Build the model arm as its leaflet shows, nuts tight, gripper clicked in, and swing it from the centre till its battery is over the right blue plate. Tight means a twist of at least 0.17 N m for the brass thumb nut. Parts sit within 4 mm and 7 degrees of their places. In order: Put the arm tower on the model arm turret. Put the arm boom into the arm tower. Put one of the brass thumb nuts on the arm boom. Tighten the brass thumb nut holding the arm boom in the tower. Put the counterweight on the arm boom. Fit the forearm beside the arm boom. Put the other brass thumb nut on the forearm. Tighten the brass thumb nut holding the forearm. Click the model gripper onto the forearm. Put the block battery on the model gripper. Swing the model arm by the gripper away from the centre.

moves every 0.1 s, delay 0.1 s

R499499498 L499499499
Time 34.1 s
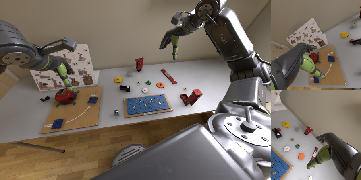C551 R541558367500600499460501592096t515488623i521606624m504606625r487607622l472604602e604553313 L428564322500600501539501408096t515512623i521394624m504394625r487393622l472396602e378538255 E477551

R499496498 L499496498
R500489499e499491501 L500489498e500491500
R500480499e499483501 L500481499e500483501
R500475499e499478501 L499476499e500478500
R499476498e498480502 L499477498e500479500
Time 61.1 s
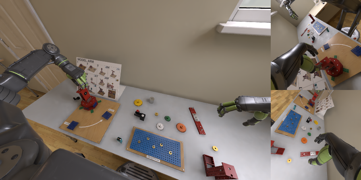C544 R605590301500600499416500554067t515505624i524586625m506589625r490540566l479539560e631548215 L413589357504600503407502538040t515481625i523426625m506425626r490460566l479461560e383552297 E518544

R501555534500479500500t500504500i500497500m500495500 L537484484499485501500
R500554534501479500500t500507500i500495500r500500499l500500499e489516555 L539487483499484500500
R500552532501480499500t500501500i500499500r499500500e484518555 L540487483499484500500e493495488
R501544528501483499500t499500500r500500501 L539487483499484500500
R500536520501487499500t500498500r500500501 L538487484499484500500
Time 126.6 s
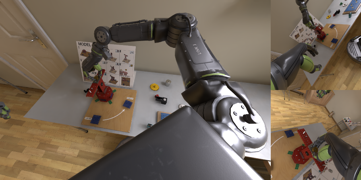C555 R444590338501600499405501468016t513532624i523560624m506565625r490541562l479540556e539533343 L382572272500600501442501418040t515481625i523426625m506425626r490460566l479461560e374546183 E470555

R502499500500525500500t503517494i499494498m500490496r500501497l500501498
R502500500500525500500t502516495l500501498e498471493
R501500499500525500500t501515495r500501497l500501498
R501500499500525500500t500514496i499495499l500500498
R501500500500527500500t500513496m500491497r500501498
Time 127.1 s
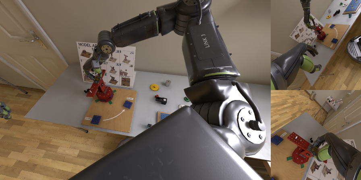C555 R444591338500600499401500515015t514532623i524561624m506565625r490542558l478542552e541521340 L382572272500600501442501418040t515481625i523426625m506425626r490460566l479461560e374546183 E470555

R502500500500531500500t501514496
R502500500500535500500t502515495m499490496e480484490
R501500501500540500500
R501500501500546500500e466489488
R502500500500550500500t501514496
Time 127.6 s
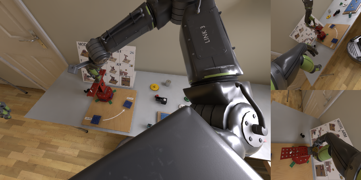C555 R444591339500600499430500572015t513532623i523560625m506565625r490543556l478541551e533510335 L382572272500600501442501418040t515481625i523426625m506425626r490460566l479461560e374546183 E470555

R502500500500552500500e460512495
R502500500500553500500e460523497
R502500500499554500500
R502500499499554500500t504510497i500499499m500492497l501501499
R502500498500550500500t508507499i500502500m500495498r500500499e463513485
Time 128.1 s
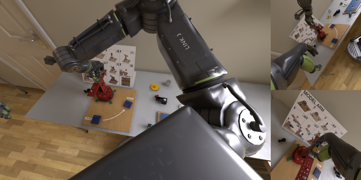C555 R445591339499600500521500598014t506532623i524559625m506564625r490543556l478541551e512515330 L382572273500600501442501418040t515481625i523426625m506425626r490460566l479461560e374546183 E470555

R502499498500532500500t512505500
Rt512507499i499496499m500496499
R502500500499502500500t510510498i498492498m500497499
Ri498491498
Rt508509498i498493498m500499500
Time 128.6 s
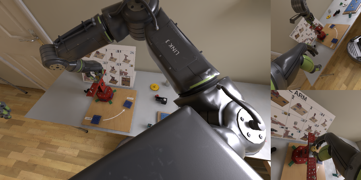C555 R445590339500600500556500583012t510534623i524563625m506560623r490543556l478542550e503518327 L382572273500600501442501418040t515481625i523426625m506425626r490460566l479461560e374546184 E470555

R500501500t506506499i499495499
R500501500500499500500t502502500i500498500
R500501501500498501500t500499500i500501500m500501500
R501501501500497501500t500497500i500504500m500504500
R501500500500492500500t500494500i500506500m500506500
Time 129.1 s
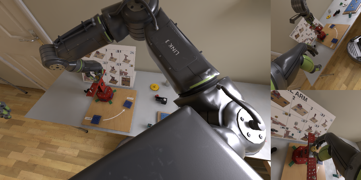C555 R445590339500600501555500583013t509533623i525563625m506560623r490543556l478542550e503518327 L382572273500600501442501418040t515481625i523426625m506425626r490460566l479461560e374546184 E470555

R501499500499473500500t503491501i500508500m500508501r500498504l500498504
R501498500499453500500t505490501i499508500l500499503e532488513
R502498499500444500500t507492501r500498507l501498505
R502498498500443501500t503498501i499500500m501501501l500499502e545495517
R501498498500443501500t501501501i500498501r500500504
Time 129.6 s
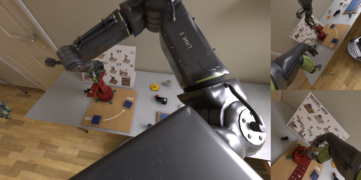C555 R445591339500600500488500599033t515522624i523572625m506568624r490540562l479540555e515514332 L382572273500600501442501418040t515481625i523426625m506425626r490460566l479461560e375546183 E470555

R501498499500444500500i500498500r500500502l500500502
R501498499500449500500r500500502e540509511
R501498499500454501500m500501500r500500502e530503505
R501498499500459501500l500500502
R501497500500463501500
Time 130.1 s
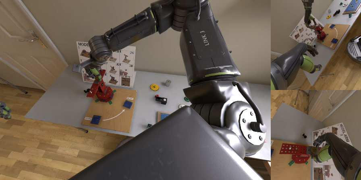C555 R444590338501600500412501548030t515524625i523569625m507569625r490540565l478540557e537516338 L382572272500600501442501418040t515481625i523426625m506425626r490460566l479461560e374546183 E470555

R501498500499467501500
R501498500499468501500e507520507
R501499500500468501500l501499501
R501499500501465501500
R502500500500461500500
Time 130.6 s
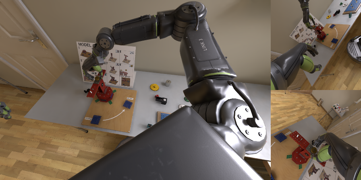C555 R444590338501600499401500487030t515524625i523569625m507570625r490540566l479539559e542526342 L382572272500600501442501418040t515481625i523426625m506425626r490460566l479461560e374546183 E470555

R502499500500456500500e478528503
R501499499500451500500
R501499499501447500500
R502500499501444500500e445512489
R502501499500443500500
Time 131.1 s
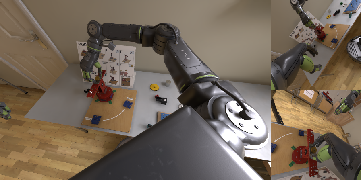C555 R444590338501600500448500415030t515524625i523569625m507570625r490540566l479539560e528541342 L382572272500600501442501418040t515481625i523426625m506425626r490460566l479461560e374546183 E470555

R501502499500443500500e437500474
R502502499501458500500
R502498499501481499500
hold
R503500501
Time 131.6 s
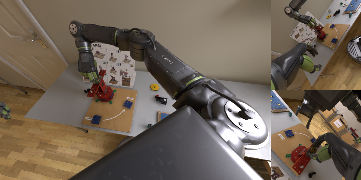C555 R445591338500600499516499401030t515524625i523569625m507570625r490540566l479539560e505542334 L382572272500600501442501418040t515481625i523426625m506425626r490460566l479461560e375546183 E470555

hold
R501500499501500500500t500506500i500496500m500495500
R501500499
R501500500501501500500t500506500m500501500
R502501501500503500500t499500499i500496500
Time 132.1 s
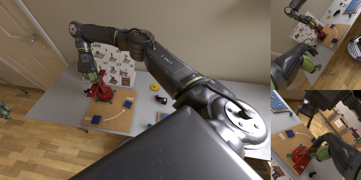C555 R445591338500600500516500401026t516527625i523566625m507569626r490540566l479539560e504542333 L382572272500600501442501418040t515481625i523426625m506425626r490460566l479461560e375546183 E470555

R502501501500505500500t500504499i500501500m500497499
R501500500500512500500t501520494i499493498m499488497r500500498l500501498
R501499499501523500500t502522493i499493497m499487496r500500497l500500497
R502499499501537501500t503522493i499493498m499486495e541498518
R502499500500548501500t505522493i499493498m499485495r500500497l500500498
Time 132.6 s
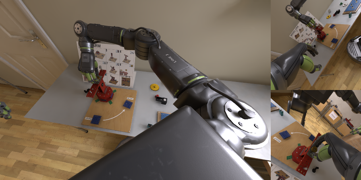C555 R445591338501600501489501401017t511532623i524564624m506565624r490540564l479539557e510543336 L382572272500600501442501418040t515481625i523426625m506425626r490460566l479461560e375545183 E470555

R502498499499552501500t509520493i498489497r500500497l500501498
R502499499499551501500t511519493i498488496l501501498e549490510
R502499498499545501500t511519493i497486495r500500497l501501498
R501499498500540500500t512519493i497489496m500493497l500501498
R500500499500535500500t511519493i497486496m500494498r500501497l500500498
